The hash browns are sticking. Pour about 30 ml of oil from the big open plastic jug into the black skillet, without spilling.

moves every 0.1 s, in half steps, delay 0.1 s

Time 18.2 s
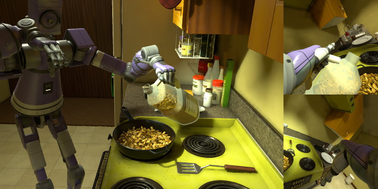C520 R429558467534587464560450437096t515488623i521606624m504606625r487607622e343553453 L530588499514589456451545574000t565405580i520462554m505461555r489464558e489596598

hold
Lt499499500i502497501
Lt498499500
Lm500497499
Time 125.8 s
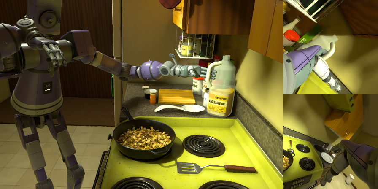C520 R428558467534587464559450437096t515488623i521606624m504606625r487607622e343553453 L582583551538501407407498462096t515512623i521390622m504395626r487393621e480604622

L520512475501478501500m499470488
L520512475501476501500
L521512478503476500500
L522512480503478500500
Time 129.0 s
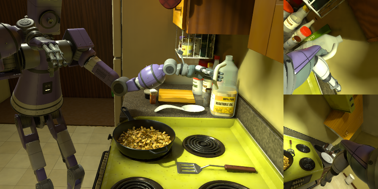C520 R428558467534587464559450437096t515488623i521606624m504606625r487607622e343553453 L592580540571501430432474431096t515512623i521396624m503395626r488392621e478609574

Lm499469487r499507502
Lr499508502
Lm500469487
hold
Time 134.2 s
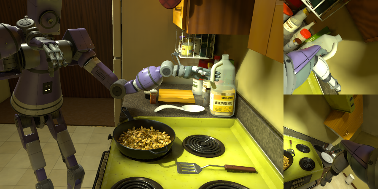C520 R428558467534587464559450437096t515488623i521606624m504606625r487607622e343553453 L589581542570500428430480432096t515512623i521396624m504395626r486393622e475614577

hold
hold
Lr499504501
Lm501471487
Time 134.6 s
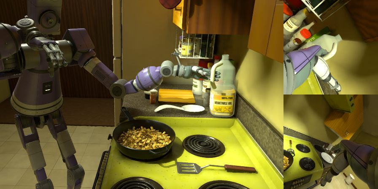C520 R428558467534587464559450437096t515488623i521606624m504606625r487607622e343553453 L589581542570500428430480432096t515512623i521395624m504395626r487394622e475614577

Lr500504501
hold
Li497513503r500503501
L500520506
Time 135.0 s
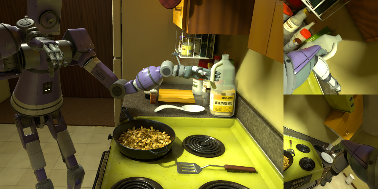C520 R428558467534587464559450437096t515488623i521606624m504606625r487607622e343553453 L589581542570500428430480432096t515512623i521395624m504395626r487394622e475614577

L500522506
L500526506502496504500
L499530507
L500532508
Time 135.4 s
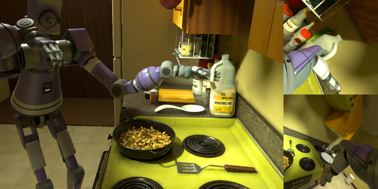C520 R428558467534587464559450437096t515488623i521606624m504606625r487607622e343553453 L588581542570500428430480432096t515512623i521395624m504395626r488394622e475614577

L502536510500498506500
L503536508m499470487r499502501
L502534507500496506500
L500530506m498471487
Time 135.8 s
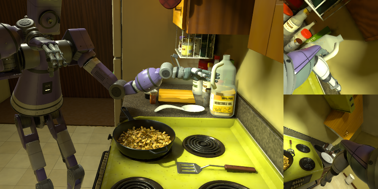C520 R428558467534587464559450437096t515488623i521606624m504606625r487607622e343553453 L588583542569500428429482432096t515512623i522395624m506395626r488394622e474615578

L500524506i496512503m498475489
hold
Lm498476491r497503501
hold
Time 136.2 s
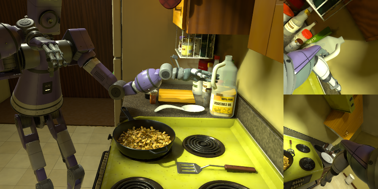C520 R428558467534587464559450437096t515488623i521606624m504606625r487607622e343553453 L588584542570500429430482431096t515512623i521395624m504391624r489393622e474616578

Li497513503m498477492
Lm498478492
Lr497504501
Li498513503m498479492
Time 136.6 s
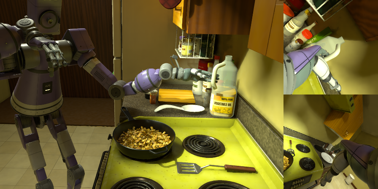C520 R428558467534587464559450437096t515488623i521606624m504606625r487607622e343553453 L588584543570500429430482431096t515512623i520396624m504390625r488393622e473616578

hold
L503522503497500506500m498480493r496503501
hold
Lm498481493
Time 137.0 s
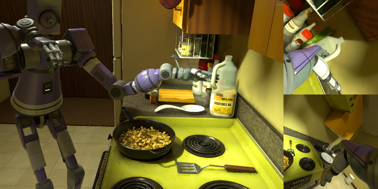C520 R428558467534587464559450437096t515488623i521606624m504606625r487607622e343553453 L588584543570500429430482431096t515512623i520396625m504391625r488393622e473616578

Lm498481493
L503522500i499512503m498482494
hold
hold
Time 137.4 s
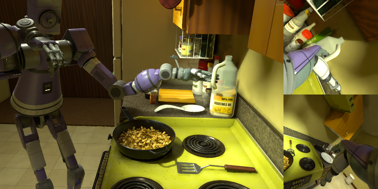C520 R428558467534587464559450437096t515488623i521606624m504606625r487607622e343553453 L588584543570500429430483431096t515512623i520397625m504391625r488393622e473616578

Lm498483494r497503500
hold
hold
Lm498484494
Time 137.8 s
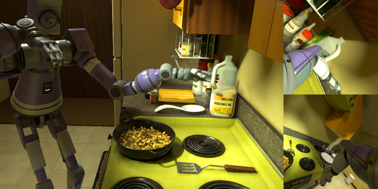C520 R428558467534587464559450437096t515488623i521606624m504606625r487607622e343553453 L588584543570500429430483431096t515512623i520397625m504392625r488394622e473616578

Li499512502
Lm498484495
L501522499500500506500i499511502
L501520499503500503500m497484495
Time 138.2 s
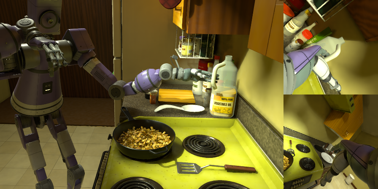C520 R428558467534587464559450437096t515488623i521606624m504606625r487607622e343553453 L588584543571500429430482431096t515512623i521399625m504393625r487394621e473616578

L501520499504500498500r497502501
L499520499506500497500
L497518500506500497500m498485495e495510511
L496516502507500496500m498485496e495510514
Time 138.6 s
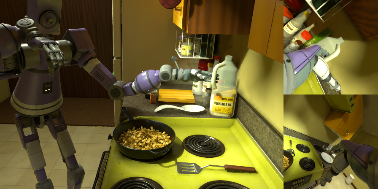C520 R428558467534587464559450437096t515488623i521606624m504606625r487607622e343553453 L588585543571500429430488430096t515512623i521398625m503392625r487394622e473617579

L493514504506500497500
L490510507504500498500m500486496
L490508510504500498500r499501500
L490506510504498498500m501487496
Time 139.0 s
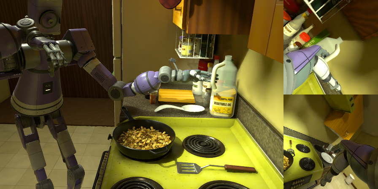C520 R428558467534587464559450437096t515488623i521606624m504606625r487607622e343553453 L587586543570501429429494430096t515512623i521398625m502392625r486394622e472618582

Lm502487496r501500500
Lr501499500
Lm502487496
Li500511502m502487496r501499500
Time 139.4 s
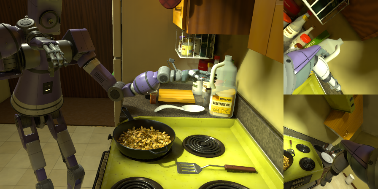C520 R428558467534587464559450437096t515488623i521606624m504606625r487607622e343553453 L586586544570502429429495430096t515512623i520398625m503392625r486394622e471619583

L499504501m502488496r501499500
hold
hold
Li499510503
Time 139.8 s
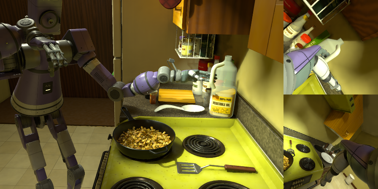C520 R428558467534587464559450437096t515488623i521606624m504606625r487607622e343553453 L586586545571502429429495429096t515512623i521399625m504392625r487393622e471619583

Lm501489497
hold
hold
Li498511502
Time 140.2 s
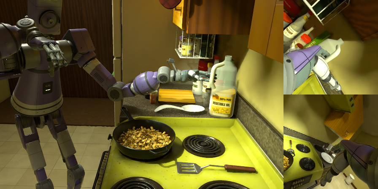C520 R428558467534587464559450437096t515488623i521606624m504606625r487607622e343553453 L586586545571502429429495429096t515512623i522397625m505392625r487393622e471619583

hold
Lm500490498
hold
Lm500491498
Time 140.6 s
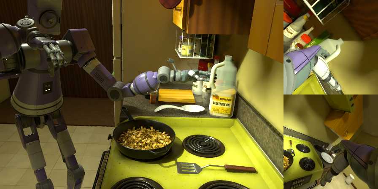C520 R428558467534587464559450437096t515488623i521606624m504606625r487607622e343553453 L586586545571502429429495429096t515512623i521398625m505392625r487393622e471619583

hold
hold
Lm499492498
hold
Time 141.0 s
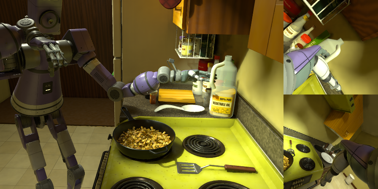C520 R428558467534587464559450437096t515488623i521606624m504606625r487607622e343553453 L586586545571502429429495429096t515512623i521398625m505392625r487393622e471619583

hold
Li498510502
Lm499493498
hold
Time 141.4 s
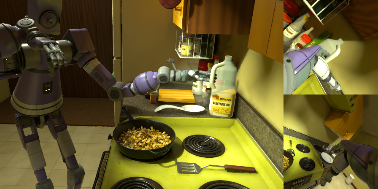C520 R428558467534587464559450437096t515488623i521606624m504606625r487607622e343553453 L586586545571502429429496429096t515512623i521398625m505392625r487393622e471619583

hold
Lm499493499
hold
hold
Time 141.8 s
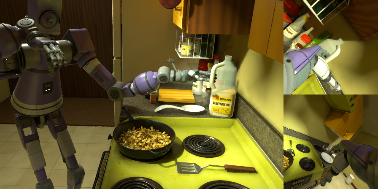C520 R428558467534587464559450437096t515488623i521606624m504606625r487607622e343553453 L586586545571502429429496429096t515512623i521399625m504393625r487393622e471619583

hold
Lm499494498
Li499510502
hold
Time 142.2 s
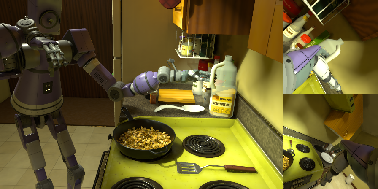C520 R428558467534587464559450437096t515488623i521606624m504606625r487607622e343553453 L586586545571502429429496429096t515512623i520399625m504393625r487393622e471619583

hold
hold
Lm498494499
hold
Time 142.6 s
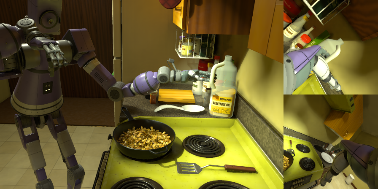C520 R428558467534587464559450437096t515488623i521606624m504606625r487607622e343553453 L586586545571502429429496429096t515512623i521399625m504393625r487393622e471619583

hold
Lm499494499
hold
hold
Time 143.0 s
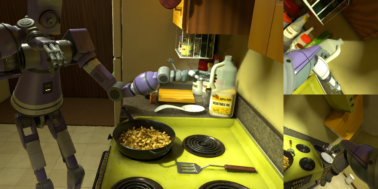C520 R428558467534587464559450437096t515488623i521606624m504606625r487607622e343553453 L586586545571502429429496429096t515512623i521399625m503393625r487393622e471619583

hold
hold
Lm500494499
hold
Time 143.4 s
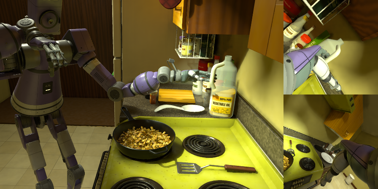C520 R428558467534587464559450437096t515488623i521606624m504606625r487607622e343553453 L586586545571502429429496429096t515512623i521399625m503394625r487393622e471619583

hold
Li499509502
hold
hold
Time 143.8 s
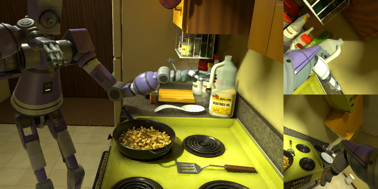C520 R428558467534587464559450437096t515488623i521606624m504606625r487607622e343553453 L586586545571502429429496429096t515512623i521400625m504394625r487393622e471619583

hold
Li499509502
hold
hold
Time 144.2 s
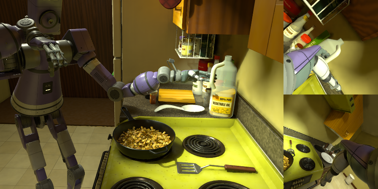C520 R428558467534587464559450437096t515488623i521606624m504606625r487607622e343553453 L586586545571502429429496429096t515512623i521400626m504394626r487393622e471619583

hold
hold
hold
Lm500493498
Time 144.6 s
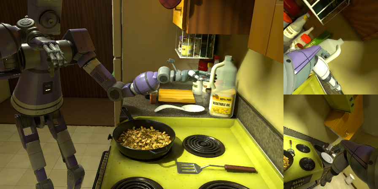C520 R428558467534587464559450437096t515488623i521606624m504606625r487607622e343553453 L586586545571502429429496429096t515512623i521400626m504394626r487393622e471619583

hold
hold
hold
hold
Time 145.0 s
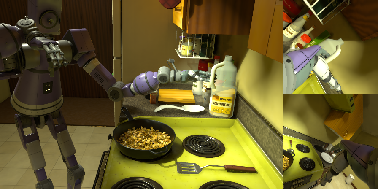C520 R428558467534587464559450437096t515488623i521606624m504606625r487607622e343553453 L586586545571502429429496429096t515512623i521400626m504394625r487393622e471619583

hold
hold
hold
hold
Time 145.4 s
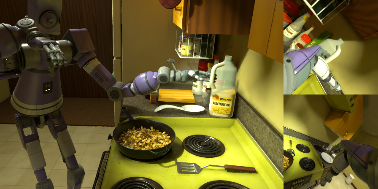C520 R428558467534587464559450437096t515488623i521606624m504606625r487607622e343553453 L586586545571502429429495429096t515512623i521400626m504394625r487393622e471619583

L496500504
L495500509
L493500513499500501500m499492498
L493498516
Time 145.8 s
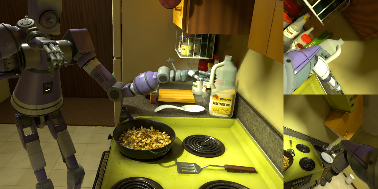C520 R428558467534587464559450437096t515488623i521606624m504606625r487607622e343553453 L585586545571502429429495429096t515512623i521401626m504394625r487393622e471620583

L495498514497500500500i499506501
L495498511m500497499
Li500501500m500500501
Lm501505502
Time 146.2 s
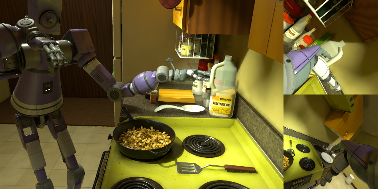C520 R428558467534587464559450437096t515488623i521606624m504606625r487607622e343553453 L584586548571501429429494430096t515512623i520406627m503387623r487393622e470621585

Li500498499m501506501
Li501492498m501506501
Li501489497
Li501490498
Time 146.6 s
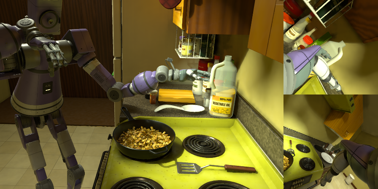C520 R428558467534587464559450437096t515488623i521606624m504606625r487607622e343553453 L584586548571501429429494430096t515512623i520404626m504392625r487393622e470621586

L503502500
hold
hold
hold
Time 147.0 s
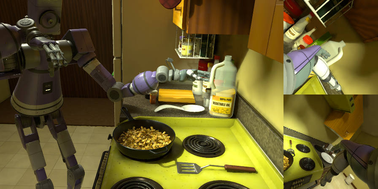C520 R428558467534587464559450437096t515488623i521606624m504606625r487607622e343553453 L584586548571501429429494430096t515512623i521394624m504394625r487393622e470621585

hold
hold
hold
hold
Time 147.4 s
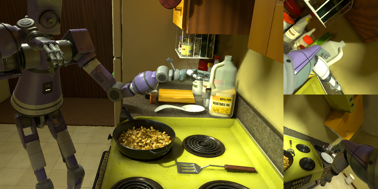C520 R428558467534587464559450437096t515488623i521606624m504606625r487607622e343553453 L584586548571501429429494430096t515512623i521394624m504394625r487393622e470621585

hold
hold
hold
hold
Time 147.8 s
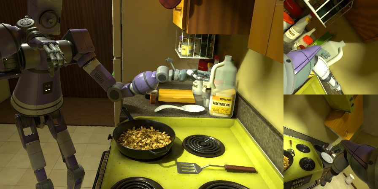C520 R428558467534587464559450437096t515488623i521606624m504606625r487607622e343553453 L584586548571501429429494430096t515512623i521394624m504394625r487393622e470621585

hold
hold
hold
hold
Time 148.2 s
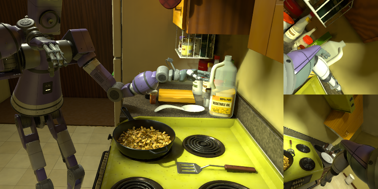C520 R428558467534587464559450437096t515488623i521606624m504606625r487607622e343553453 L584586548571501429429494430096t515512623i521394624m504394625r487393622e470621585

hold
hold
hold
hold
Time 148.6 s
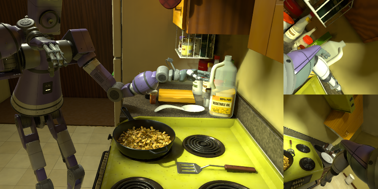C520 R428558467534587464559450437096t515488623i521606624m504606625r487607622e343553453 L584586548571501429429494430096t515512623i521394624m504394625r487393622e470621585

hold
hold
hold
hold
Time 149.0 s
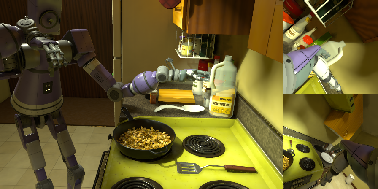C520 R428558467534587464559450437096t515488623i521606624m504606625r487607622e343553453 L584586548571501429429494430096t515512623i521394624m504394625r487393622e470621585

hold
hold
hold
hold
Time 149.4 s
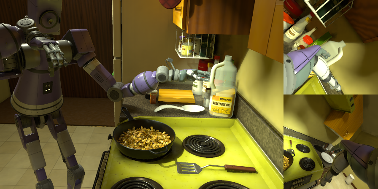C520 R428558467534587464559450437096t515488623i521606624m504606625r487607622e343553453 L584586548571501429429494430096t515512623i521394624m504394625r487393622e470621585

hold
hold
hold
hold
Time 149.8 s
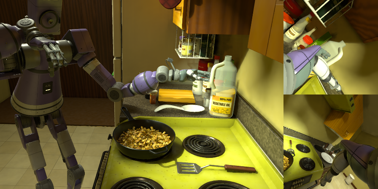C520 R428558467534587464559450437096t515488623i521606624m504606625r487607622e343553453 L584586548571501429429494430096t515512623i521394624m504394625r487393622e470621585

hold
hold
hold
hold
